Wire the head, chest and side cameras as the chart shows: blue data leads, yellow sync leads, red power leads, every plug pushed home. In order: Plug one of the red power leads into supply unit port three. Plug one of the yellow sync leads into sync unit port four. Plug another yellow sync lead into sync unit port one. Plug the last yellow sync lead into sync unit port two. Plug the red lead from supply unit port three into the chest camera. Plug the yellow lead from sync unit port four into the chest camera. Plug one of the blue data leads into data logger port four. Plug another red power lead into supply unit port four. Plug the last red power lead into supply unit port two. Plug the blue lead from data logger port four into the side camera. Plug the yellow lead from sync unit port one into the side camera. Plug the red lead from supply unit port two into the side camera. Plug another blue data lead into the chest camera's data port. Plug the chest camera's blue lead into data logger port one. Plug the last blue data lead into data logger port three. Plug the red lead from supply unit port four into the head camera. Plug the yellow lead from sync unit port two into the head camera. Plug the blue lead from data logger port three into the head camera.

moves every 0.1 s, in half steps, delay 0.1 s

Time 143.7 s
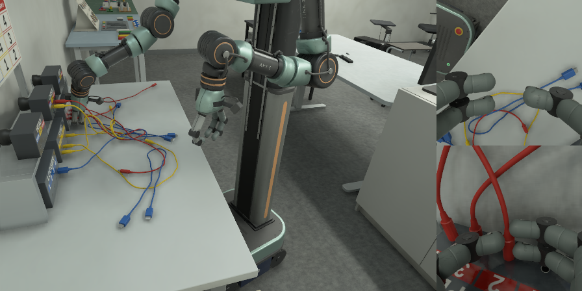C532 R367641514464588530527541413004t500488629i512508630m488510630e447554538 L494603419493600496445493417024t500521629i512480631m488480630e567564456

hold
Rm500483490
Ri500486491
hold
R499498501
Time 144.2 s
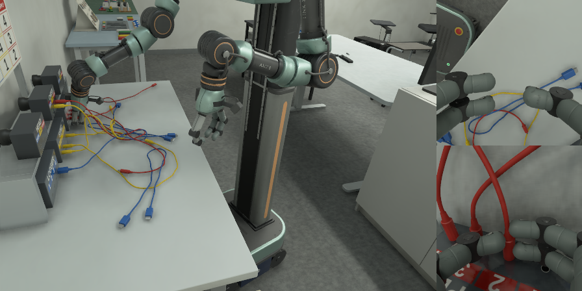C532 R367641514464588530526541413004t500488629i512508630m488510631e447554538 L494603419493600496445493417024t500521629i512480631m488480630e567564456

R497498500
R494498500
R492498500
R490498498
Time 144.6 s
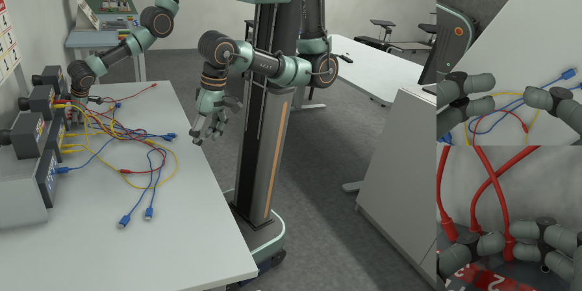C532 R367641514464588530526541413004t500488629i512508630m488510631e445553537 L494603419493600496445492417024t500521629i512480631m488480630e567564456

R489498497
R486498497
R485498496
R483496497
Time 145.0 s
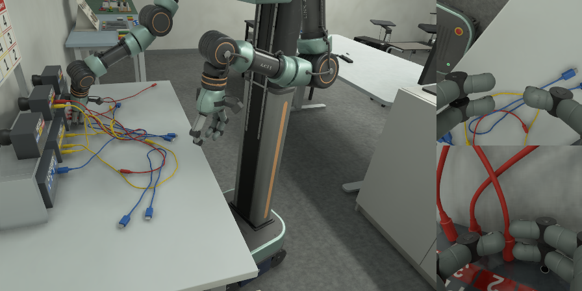C532 R367642514464588531527541413004t500488629i512508630m488510630e444552536 L494603419493600496445492417024t500521629i512480631m488480630e567564456

R480496497
hold
hold
R493496501m500484491
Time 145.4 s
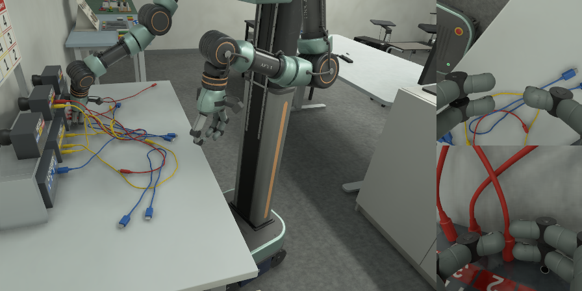C532 R367642514464588531527541413004t500488629i512508630m488510630e444551536 L495603419492600496445492417024t500521629i512480631m488480630e567564456

R503494506t500512492i500492494m500490494
R503494506t500500498i500503498m500501498
R504496504t500492502i500511501m500509500
Rt500490502i500512501m500510500
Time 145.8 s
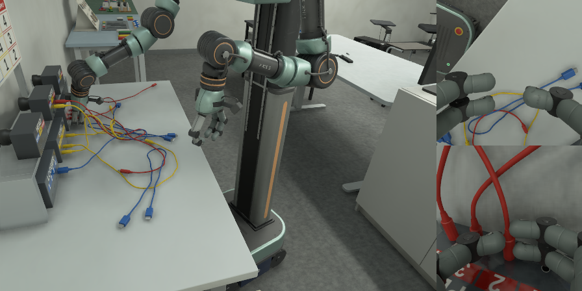C532 R367641514464588530527541413008t500487628i512511629m488512630e447554538 L494603419493600496445493417024t500521629i512480631m488480630e567564456

Rt500489502i500511501m500510500
Rt500496499i500505500m500504500
Rt500499499i500501500
R503494503
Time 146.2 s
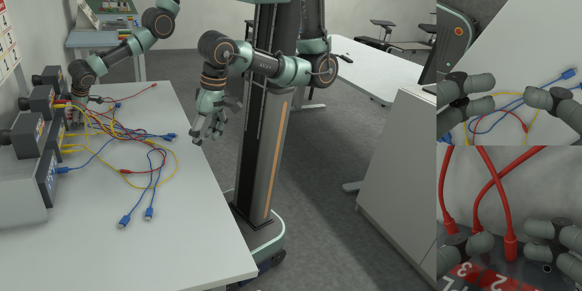C532 R368641515464588530526541413025t500478629i512521630m488520630e447554538 L494603419493600496445493417024t500521629i512480631m488480630e567564456

R508486503t500501500
R517478506
R524470507500502500500
R529464513497510500500
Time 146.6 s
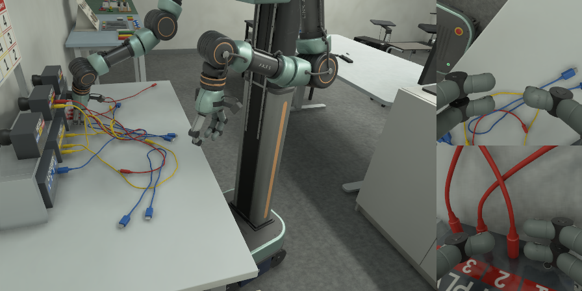C532 R370637515464588530526541412024t500479629i512520631m488520630e452558541 L494603419493600496445493417024t500521629i512480631m488480630e567564456

R534460523493522498500
R533466534486542497500
R533476546479562498500
R530484549473572501500
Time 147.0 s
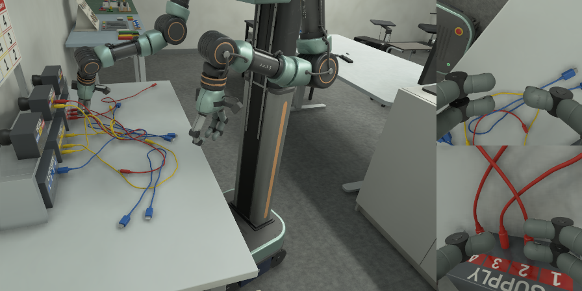C532 R377631520471591530507533406024t500479629i512520631m488520630e458561548 L494603419493600496445493417024t500521629i512480631m488480630e567564456

R529488550473574504500
R529490550476572507500
R528494549480566508500
R526498547480564511500
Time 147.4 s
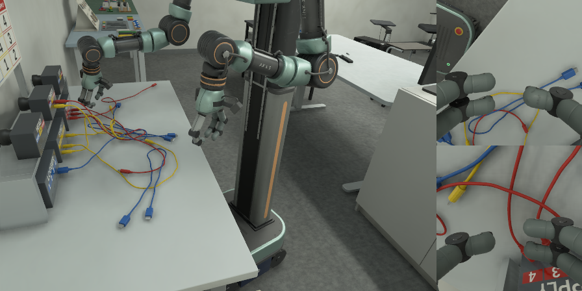C532 R383629532483596524451513414024t500479629i512520631m488520630e460564559 L494603419493600496445493417024t500521629i512480631m488480630e567564456

R526500544481562512500
R526502541483560514500
R526506541486562517500
R526508541488560517500
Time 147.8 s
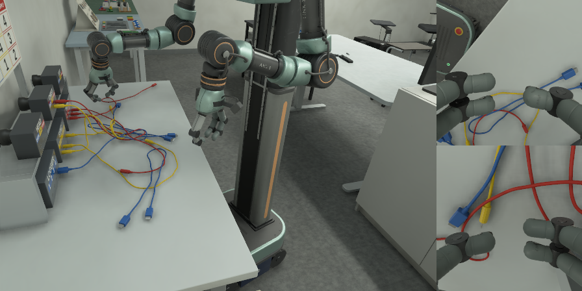C532 R388629539483597520421499438024t500479629i512520631m488520630e466565571 L494603419493600496445493417024t500521629i512480631m488480630e567564456

R525508540491558517500
R523508539493558518500
R522506537494556520500
R521506533497548517500
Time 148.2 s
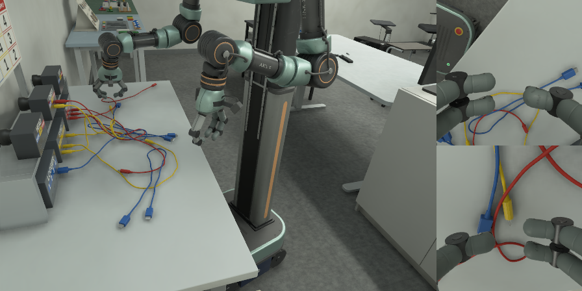C532 R393631547480595522404485477024t500479629i512520631m488520630e472565579 L494603419493600496445493417024t500521629i512480631m488480630e567564456

R515506524498536513500
R510504516500522508500
R506500509500510506500
hold
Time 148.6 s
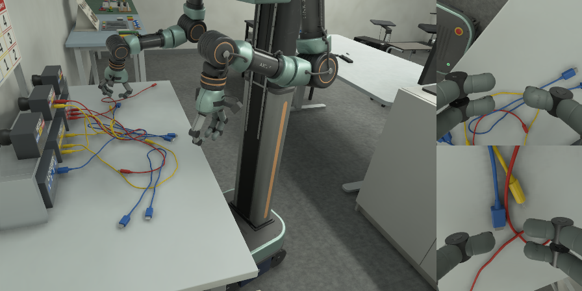C532 R395632552477594526403476499024t500479629i512520631m488520630e475565580 L494603419493600496445493417024t500521629i512480631m488480630e567564456

R503498500500500500500
hold
R501502501497500497500
R501510504494500491500t500505498i500496499m500496499
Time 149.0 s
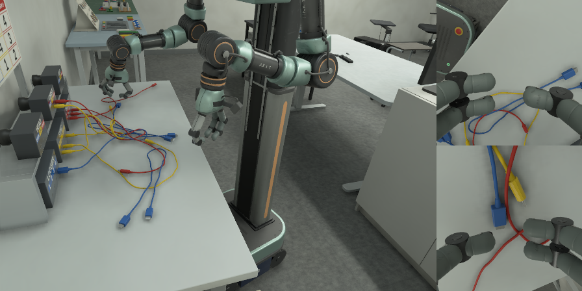C532 R395632552477594525403477499024t500479629i512520631m488520630e475565581 L494603419493600496445493417024t500521629i512480631m488480630e567564456

R500514508490500487500t500503500i500497500m500497500
R498512510489500486500t500504498i500496499m500497499
R498512510488500484500t500510495i500491496m500492496
R501512510488500484500t500499500i500499500m500499500
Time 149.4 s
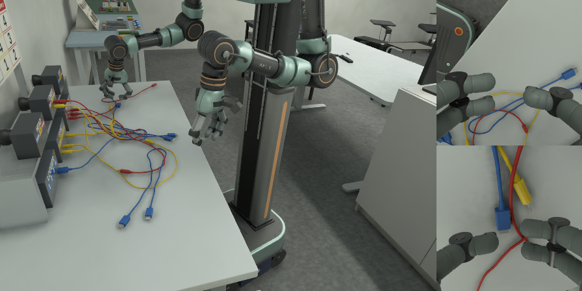C532 R395636553487597518401487501014t500484627i512515629m488516629e469563584 L494603419493600496445493417024t500521629i512480631m488480630e567564456

R503512509486500486500t500504499i500495499m500495499
R503512509486500486500t500495503i500503502m500503502
R500516508487500487500t500498503i500502502m500501502
R500520508490502490500m500502502
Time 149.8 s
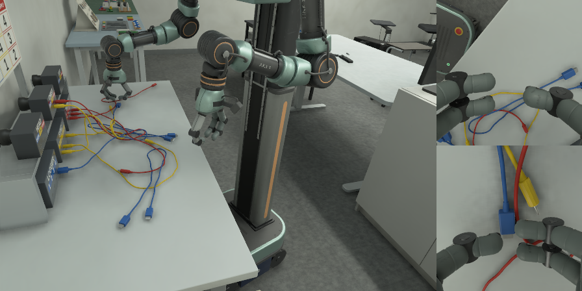C532 R395638555496599510400496501011t500485628i512513629m488514629e464561588 L494603419493600496445493417024t500521629i512480631m488480630e567564456

R501524504493502493500t500499501
R503522503i500501500
R504516501
hold
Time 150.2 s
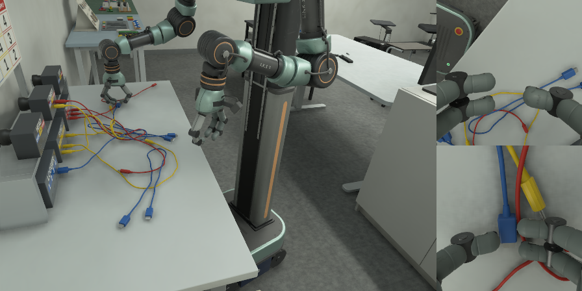C532 R395643556501600506400501502015t500483629i512515631m488516631e463561587 L494603419493600496445493417024t500521629i512480631m488480630e567564456

R508500500
R518500502
R530500502
R537498501
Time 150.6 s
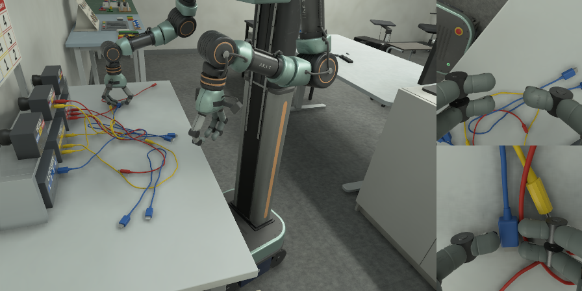C532 R398644556500600506400500502015t500483629i512516631m488516631e466561588 L494603419493600496445493417024t500521629i512480631m488480630e567564456

R535498499
R534498501
R524498502
R513498502
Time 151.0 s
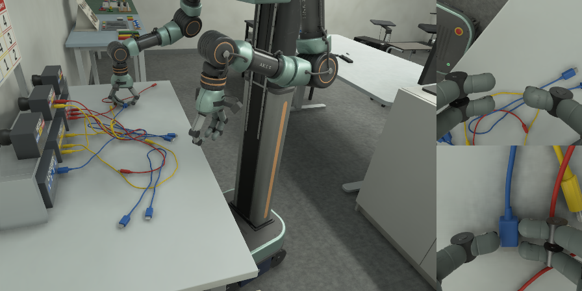C532 R405644556500600506400500502015t500483629i512516631m488516631e471562591 L494603419493600496445493417024t500521629i512480631m488480630e567564456

hold
hold
hold
R501498499503500500500t500496500i500504500m500504500
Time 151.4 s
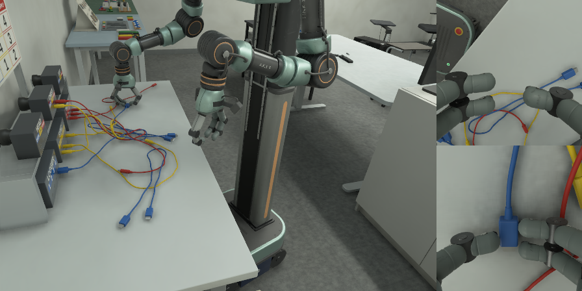C532 R405644556501600506400500502015t500483629i512516631m488516631e471562591 L494603419493600496445493417024t500521629i512480631m488480630e567564456

R501500499504500501500
R501500496506500503500m500504500
R503500497507500504500
R503500494
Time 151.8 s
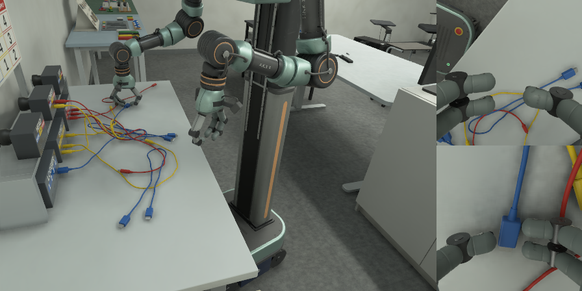C532 R405644555499600509400499502023t500480629i512519631m488519631e472563588 L494603419493600496445493417024t500521629i512480631m488480630e567564456

R503500497506500503500
R501500499506500503500
R503500497507500504500
R503500497
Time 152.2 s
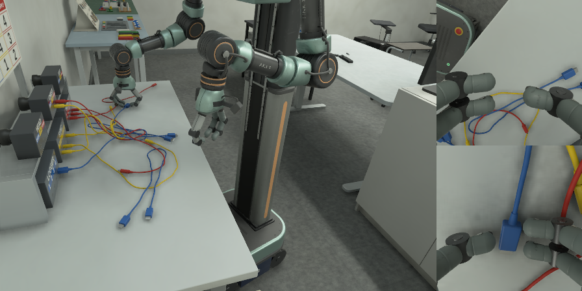C532 R405645555497599513400497502023t500479629i512520631m488520631e473564585 L494603419493600496445493417024t500521629i512480631m488480630e567564456

R503500497504500504500
R503500497507500504500
R503500497507500504500
R500500497506500503500
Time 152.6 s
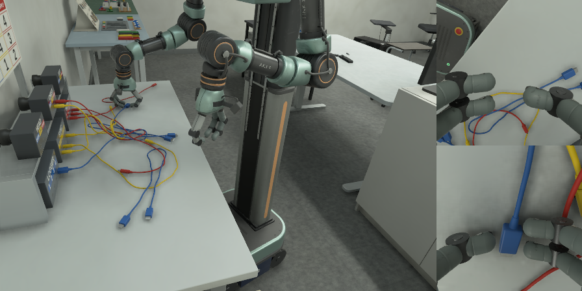C532 R406645554494598518400494502023t500479629i512520631m488520631e474564583 L494603419493600496445493417024t500521629i512480631m488480630e567564456

R500500497504500504500
R500500497506500503500
R503500497506500503500
R503502497506500503500
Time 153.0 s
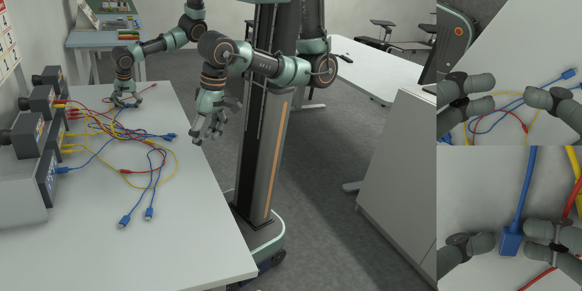C532 R405645553492597522400491502023t500480629i512520631m488520631e475565580 L494603419493600496445493417024t500521629i512480631m488480630e567564456

R503502497506502503500
R503502497506502503500t500499501
R503504497506500503500
R501504499503500503500
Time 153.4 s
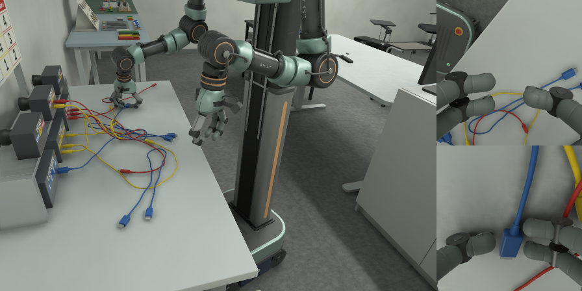C532 R405645553490596525401490502023t500480629i512520630m488520631e476566578 L494603419493600496445493417024t500521629i512480631m488480630e567564456

R503504500
Rt500498502
hold
R501504501500502500500
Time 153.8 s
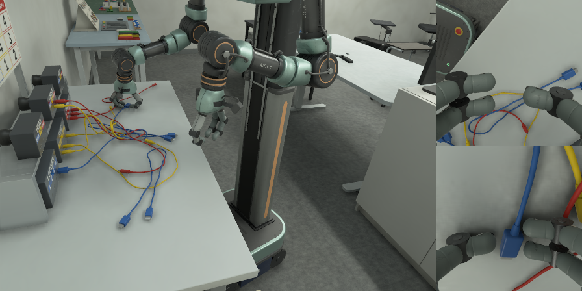C532 R405645553490596526401489502023t500480628i512520630m488520631e476566577 L494603419493600496445493417024t500521629i512480631m488480630e567564456

R501504501500508500500
R499504501500514500500t500497503i500501501
R499504501500518500500
R499504501500520500500
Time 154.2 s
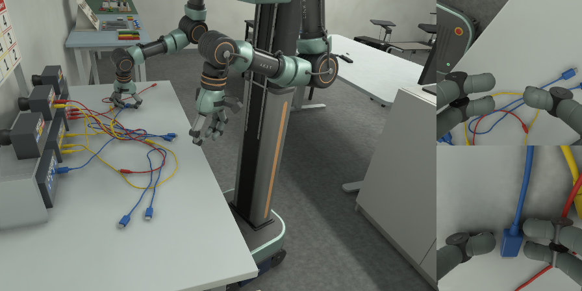C532 R405645553492596527401489510023t500479629i512520631m488520631e475566577 L494603419493600496445492417024t500521629i512480631m488480630e567564456

R497506500500520500500
R497506500500520503500
R499506501500520503500t500498503
R499506501500518500500
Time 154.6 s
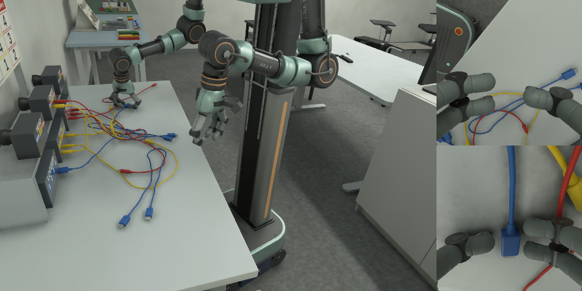C532 R405645553495596528403489523024t500479629i512520631m488520631e473566576 L494603419493600496445492417024t500521629i512480631m488480630e567564456

R497506500500512500500
Ri500499500
hold
hold
R499506496t500504501i500494500m500495500
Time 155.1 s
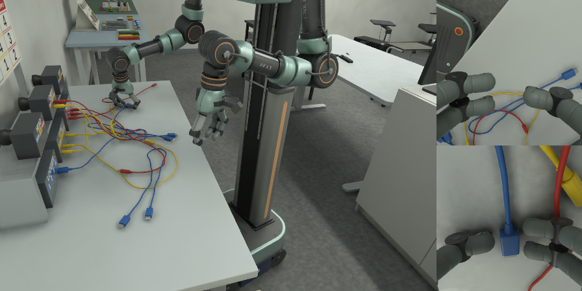C532 R405645553497596528405489528024t500479630i512519631m488520631e472566576 L494603419493600496445492417024t500521629i512480631m488480630e567564456

R497506494t500504500
Rt500504500i500494500m500495500
R501506499t500503500i500495500m500495500
R503506500i500495500m500495500
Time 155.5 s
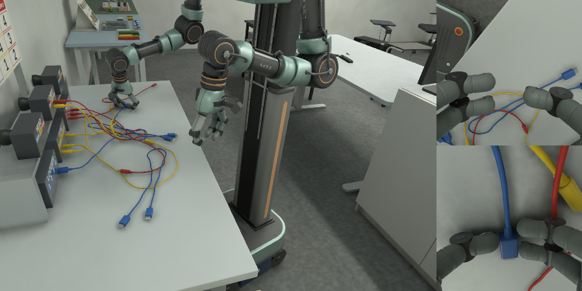C532 R404645552497596528405488528013t500484629i512513630m488515631e472566575 L494603419493600496445493417024t500521629i512480631m488480630e567564456

Rt500498501m500500499
Ri500496501m500501500
Ri500496501
Ri500496501
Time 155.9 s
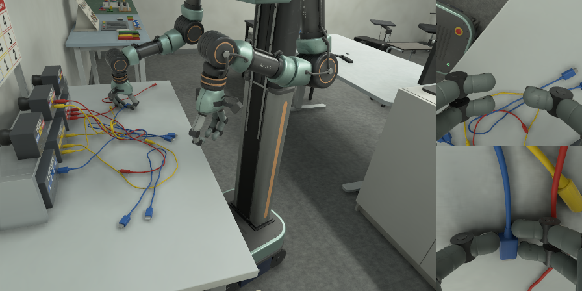C532 R404645552496596528405488528012t500483629i512509630m488515631e472566575 L494603419493600496445493417024t500521629i512480631m488480630e567564456

Rt500501501i500501501m500499500
R507502502t500508497i500496498m500494497
R508480500t500514492i500491494m500488493
R506454500t500518489i500486492m500484491
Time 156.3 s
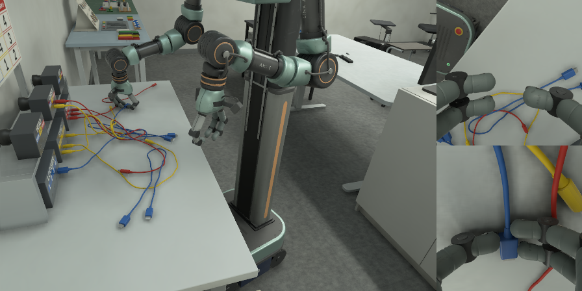C532 R405644552497596528405489528009t500485629i512509630m488514630e472566575 L494603419493600496445493417024t500521629i512480631m488480630e567564456

R501424499500498500500t500515491i500488493m500487493
R499410493500492500500t500514492i500490495m500488495
R493412482500472500500t500516490i500489494m500487494
R486426469501452499500t500518489i500487493m500485493
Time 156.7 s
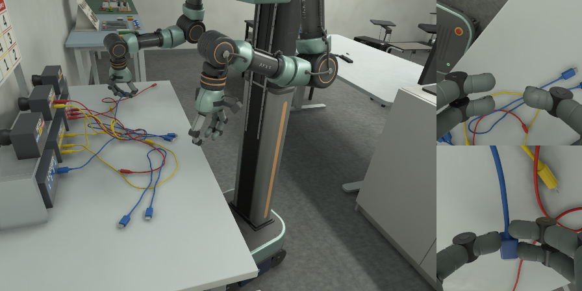C532 R404627550494596527403488520008t500485629i512508629m488513630e474565578 L494603419493600496445493417024t500521629i512480631m488480630e567564456

R481440460501438499500t500519487i500486492m500484491
R477450459500434500500t500516490i500488494m500486493
R479460459500434500500t500514492i500489495m500487494
R479462459501432501500t500516490i500488494m500486493
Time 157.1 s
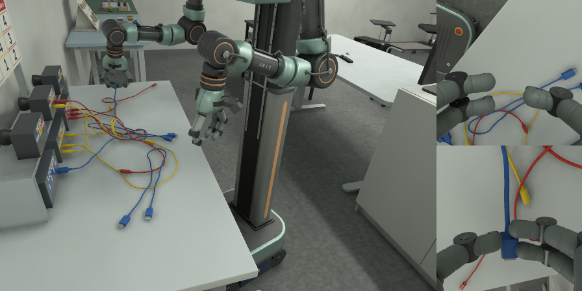C532 R399616541483596522404489475008t500485630i512508630m488513631e474566574 L494603419493600496445493417024t500521629i512480631m488480630e567564456

R479464459500430500500t500514491i500489494m500487494
R478468460500430500500t500516489i500487492m500486492
R477472459500428500500t500518488i500486492m500484492
R478476457500428500500m500485492
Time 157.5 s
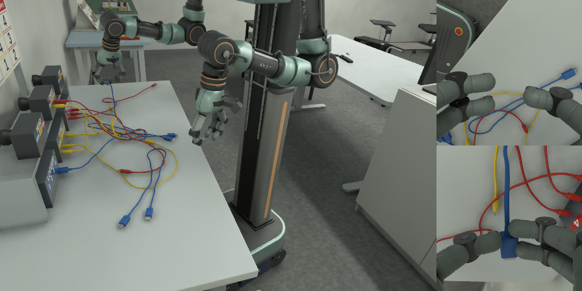C532 R394610532474596511429489431008t500485630i512507630m488513631e474566571 L494603419493600496445493417024t500521629i512480631m488480630e567564456

R475478454499428501500t500516490i500488493m500487493
R475482454499426501500t500518488i500487492m500485492
R478488457500428500500t500517489
R479490459500428500500t500515490i500489493m500487493
